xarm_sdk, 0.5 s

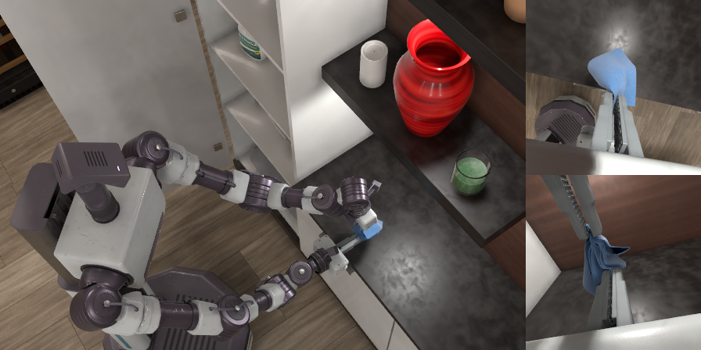R 642 242 147, 71 70 -11, 70 -71 0, 2. L 642 261 198, 11 10 -99, 71 -71 1, 6. Camera 685 -598 2037, -17 46 -87, 98 19 -9
right.set_servo_cartesian([641.6, 242.0, 146.6, -178.4, -83.7, 43.2])
right.set_gripper_position(15)
left.set_servo_cartesian([642.4, 261.1, 198.4, 179.5, -8.8, 45.1])
left.set_gripper_position(49)

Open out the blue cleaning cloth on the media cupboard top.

right.set_servo_cartesian([641.6, 242.0, 146.4, -178.7, -83.7, 43.5])
right.set_gripper_position(0)
left.set_servo_cartesian([642.6, 261.0, 198.1, 179.9, -9.1, 45.0])
left.set_gripper_position(286)
